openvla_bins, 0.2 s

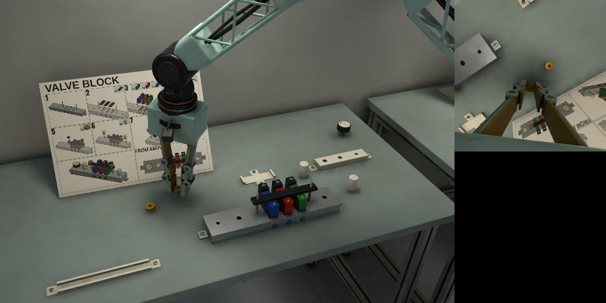R -126 84 1212, -5 80 59, -93 -25 25, 24. Camera 823, 1 -81 -58

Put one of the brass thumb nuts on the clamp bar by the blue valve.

145 122 114 136 106 134 0
